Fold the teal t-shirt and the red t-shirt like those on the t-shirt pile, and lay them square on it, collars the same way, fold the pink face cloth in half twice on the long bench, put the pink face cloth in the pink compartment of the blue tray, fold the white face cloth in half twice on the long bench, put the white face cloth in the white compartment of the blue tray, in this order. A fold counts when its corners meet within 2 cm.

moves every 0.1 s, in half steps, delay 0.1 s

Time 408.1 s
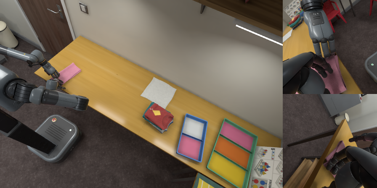C559 R359818441541587528423517561039t517519624i526574624m506574625r485575621e428743365 L333815463492600505413490548056t517490624i527418625m506417625r484417621e233738470

R494502502
R492502503i500503501
R492502503
R492500501i500504501
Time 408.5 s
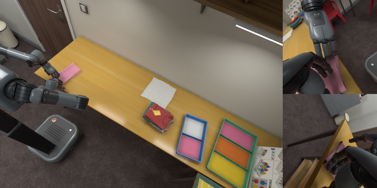C559 R358818441541587528423517561038t517519624i526572624m506574625r485575621e428743367 L333815463492600505413490548056t517490624i527418625m506417625r484417621e233738470

R492500501i500505501
R492500503i500505501
R492500503i500505501
R492498503
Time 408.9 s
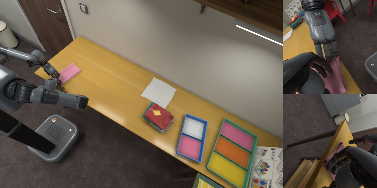C559 R357818441541587528423517561039t517519624i526573625m506574625r485575621e427744368 L333815463492600505413490548056t517490624i527418625m506417625r484417621e233738470

Ri500505500
R497500503
hold
Ri500502500
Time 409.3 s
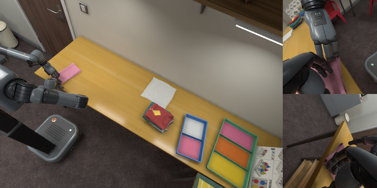C559 R356818442541587528423517561040t517519624i526576625m506574625r485575621e426745369 L333815463492600505413490548056t517490624i527418625m506417625r484417621e233738470

Ri500501500
hold
Ri500501500
R500500500i500499500 Li500499500
R500496500 L497500503500502500500
R500492500 L493500509500504500500t500502500i500498500m500498500r500498500
R502486499 L489498517499508498500
R502482499i500499500 L487496522499508498500t500503500i500498500m500497500r500498500
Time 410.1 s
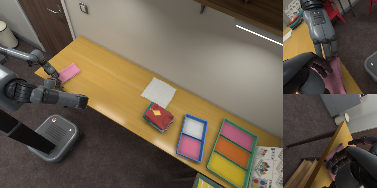C559 R356817442542587528423517561040t517519624i526576625m506574625r485575621e427745369 L333815464492600505413490549057t517490624i527417625m506417625r484416621e233737470

R501484502 L485496523499510498500i500498500r500498500
R499488503 L483498519499510498500t500502500i500498500m500498500
R498494501502500499500 L484498514500508500500
R494500502 L487498511500504500500
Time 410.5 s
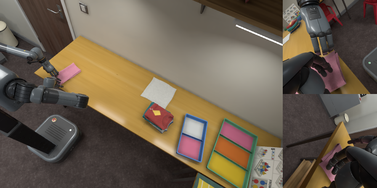C559 R356814442542587528423517561039t517519624i526575625m506574625r485575621e427743369 L330814468494600505417492555062t516492624i527414625m506414624r484414621e231734471

R486504503504500501500
R481504505509498501500 L497502503
R477504506511498500500 L499504503
R477504508511498500500 L498504501
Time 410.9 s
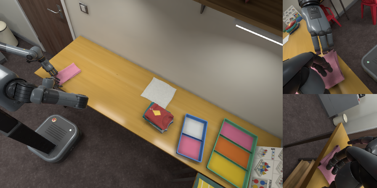C559 R353814443541586531422515561039t517519624i526575625m506574625r485575621e426746369 L328814470494600505418492557063t516493624i527414625m506413624r484413621e230732471

R477506508511500500500 L498504501
R479506508509500501500
R483504506506498500500 L497502499
R489502504504498501500 L497502499
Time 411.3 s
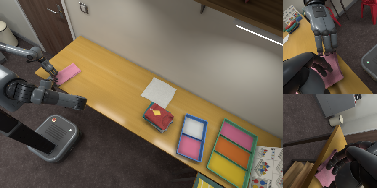C559 R348815445541583537422510562039t517519624i526575625m506574625r485575621e423750369 L327815470494600505418492556063t516493624i527414625m506413624r484413621e230733471

hold
R500500500502500499500
hold
hold
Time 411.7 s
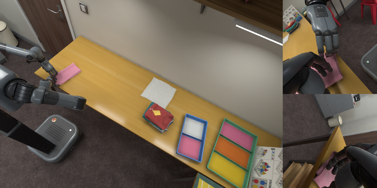C559 R347815446541582540422509562039t517519624i526575625m506574625r485575621e422752369 L327815470494600505418492556063t516493624i527414625m506413624r484413621e230733471

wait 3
L499498498
hold
L500500500
hold
hold
L502502499500502500500
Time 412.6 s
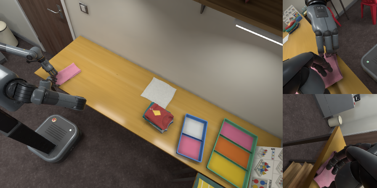C559 R347815445541582540422509562039t517519624i526575625m506574625r485575621e422752369 L327815470494600505418492556063t516493624i527414625m506413624r484413621e230733471

L504504501
L504508501500504500500
L503512501500504500500
L503512501500504500500
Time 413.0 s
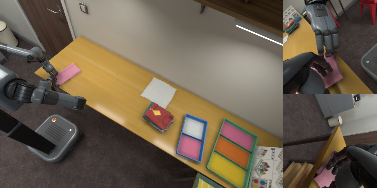C559 R347815445541582540422509562039t517519624i526575625m506574625r485575621e422752369 L328816470494600505419492558063t516493624i527414625m506413624r484413621e231733471

L503508501
L501504502
L499502503
L497500503
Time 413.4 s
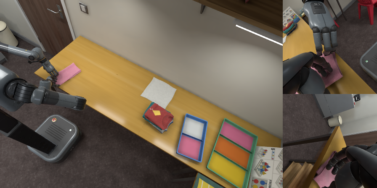C559 R347815445541582540422509562039t517519624i526575625m506574625r485575621e422752369 L328818470494600506420492559063t516493624i527414625m506413624r484413621e232735471

L495500504
L493500505
L491500505
L489500506
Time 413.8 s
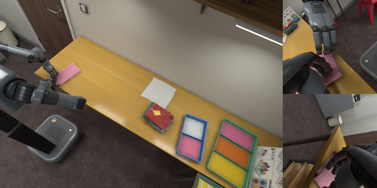C559 R347815445541582540422509562039t517519624i526575625m506574625r485575621e422752369 L327818471494600506420492559063t516493624i527414625m506413624r484413621e232734471

L489500506
L489500506
L489500506
L489500506
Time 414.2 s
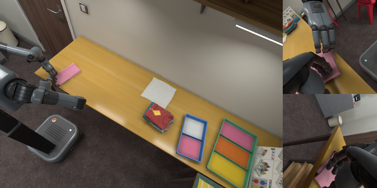C559 R347815445541582540422509562039t517519624i526575625m506574625r485575621e422752369 L325818473494600506420492559063t516493624i527414625m506413624r484413621e230733471

L494498507
L497498503
L498500501
hold
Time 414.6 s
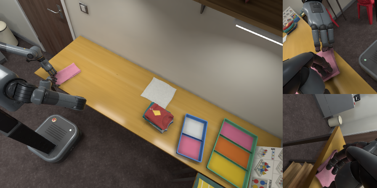C559 R347815445541582540422509562039t517519624i526575625m506574625r485575621e422752369 L324818474494600506420492559063t516493624i527414625m506413624r484413621e229732471

L498500501
hold
L500500500
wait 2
R501496497499504503500 L500496500
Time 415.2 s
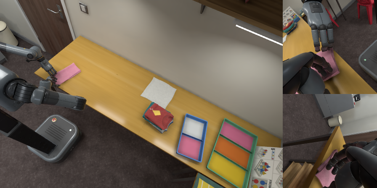C559 R347815445541582540422509562039t517519624i526575625m506574625r485575621e422752369 L323818474494600506420492559063t516493624i527414625m506413624r484413621e229732471

R503490490500508506500 L501492502
R504486482502512510500 L501486502
R506484475501514515500e509494467 L500484500
R506482470502518518500e508494459 L499486498
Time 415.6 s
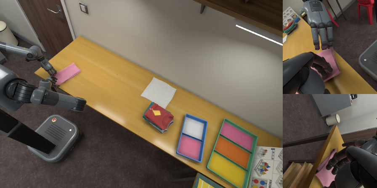C559 R347813443539584538425506566039t517519624i526575625m506574625r485575621e422752366 L323816474494600506420492559063t516493624i527414625m506413624r484413621e229731471

R505482468503520520500 L501490497
R504486471505520519500 L508494499500502500500
R505490473505520519500 L518500502500506500500
R504496477507520519500 L529502504500508500500
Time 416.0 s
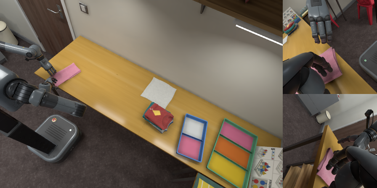C559 R348810437532588535435494575039t517519624i526575625m506574625r485575621e423751356 L324814474494600506420492560063t516493624i527414625m506413624r484413621e229731471

R505502479507518519500 L539502507500510500500
R503504480509518518500 L543502508500510500500e546512520
R503502480511520519500t500501500i500499500r500499500 L545504507500510500500
R503504480512520521500 L536504504500510500500
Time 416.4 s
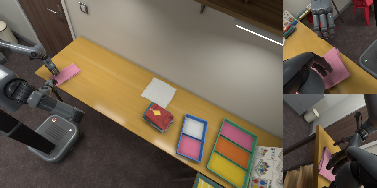C559 R349810432524590535448481583039t517519624i526575625m506574625r485575621e422751345 L332815475495600506425492565063t516493624i527414625m506413624r484413621e237734474

R505504479514518520500m500499500r500499500 L524506502500506500500
R503506480516518520500i500499500r500499500e489494459 L513508502
R501508480516518520500t500501500 L504512501
R500508483515518518500 L500514500500500500500
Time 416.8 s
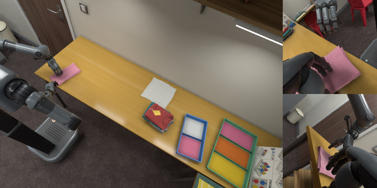C559 R350811428516590542464466587038t517520624i526574625m506574625r485574621e419750335 L338816476495600506428492569063t516493624i527414625m506413624r484413621e243736476

R499508485517516517500 L498514501
R498508488519516517500 L500510500
R498510490518516515500 L499506498
R499512492517516513500
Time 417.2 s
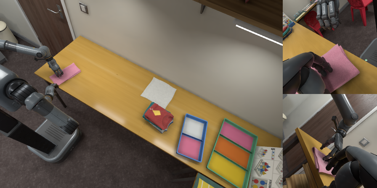C559 R349812425510585551481451585037t517520624i526573625m506573625r485574621e416751329 L337819476495600506428492569063t516493624i527414625m506413624r484413621e244737476

R497514492517516511500
R495514493519516512500
R497516492521516511500 L501502497500498500500
R497518492522516509500 L502502493500496500500i500499499
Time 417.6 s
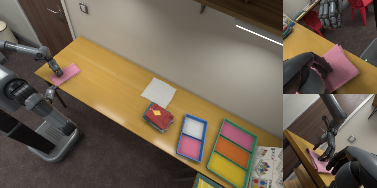C559 R349815423509578561496439579037t517520624i526573625m506573625r485574621e411754328 L337819476495600506428492569063t516493624i527414625m506413624r484413621e243738476

R495520493522514507500 L500500489500492500500
R496518495518512504500 L499500485500490500500
R497514497514512503500 L498500482501490502500
R497510497510508503500 L499500479501488502500
